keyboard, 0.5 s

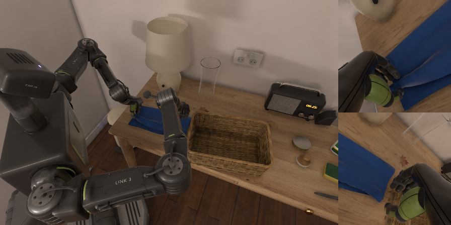R 12 713 616, 0 99 -13, 44 12 89, 31, tips 15 24 124, 21 70 126, 4 70 125, -13 70 121, -27 72 109. L -201 812 747, -6 99 -14, -40 -16 -90, 22, tips 15 -29 124, 21 -64 125, 4 -68 125, -13 -66 122, -28 -68 109. Camera 863, -2 73 68, 100 3 0

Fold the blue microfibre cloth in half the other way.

R> r4 s2 e1 j1 x1 L> f6 i1 x1 thumb -1 2 1 index 0 -1 0 middle 0 1 0
